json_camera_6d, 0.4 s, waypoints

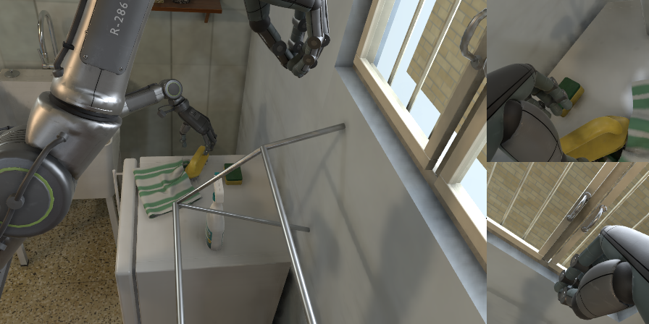R 61 -141 567, 17 70 69, 97 -22 -1, 0, tips 18 54 146, 27 61 150, 5 59 148, -15 61 145, -33 63 130. L -184 -56 1624, -11 74 66, -95 -28 16, 72, tips 18 -11 148, 25 -101 149, 5 -101 149, -15 -101 145, -32 -103 130. Camera 1190, 11 -73 -67
{"right": {"position": [0.061, -0.141, 0.567], "rotation": [-0.149, -0.677, 0.721, 0.975, -0.224, -0.009], "gripper": 0.000, "thumb": [0.018, 0.054, 0.146], "index": [0.027, 0.061, 0.150], "middle": [0.005, 0.059, 0.148], "ring": [-0.015, 0.061, 0.145], "little": [-0.033, 0.063, 0.130]}, "left": {"position": [-0.184, -0.056, 1.624], "rotation": [-0.299, 0.608, -0.735, -0.948, -0.276, 0.156], "gripper": 0.072, "thumb": [0.018, -0.011, 0.148], "index": [0.025, -0.101, 0.149], "middle": [0.005, -0.101, 0.149], "ring": [-0.015, -0.101, 0.145], "little": [-0.032, -0.103, 0.130]}}

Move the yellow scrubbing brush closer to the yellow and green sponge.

{"right": {"position": [0.061, -0.141, 0.567], "rotation": [-0.149, -0.677, 0.721, 0.975, -0.224, -0.008], "gripper": 0.001, "thumb": [0.021, 0.077, 0.135], "index": [0.023, 0.045, 0.142], "middle": [0.005, 0.053, 0.145], "ring": [-0.015, 0.061, 0.145], "little": [-0.033, 0.063, 0.130]}, "left": {"position": [-0.183, -0.023, 1.661], "rotation": [-0.302, 0.615, -0.728, -0.947, -0.284, 0.153], "gripper": 0.072, "thumb": [0.018, -0.011, 0.148], "index": [0.025, -0.101, 0.149], "middle": [0.005, -0.100, 0.149], "ring": [-0.015, -0.101, 0.145], "little": [-0.032, -0.103, 0.130]}}
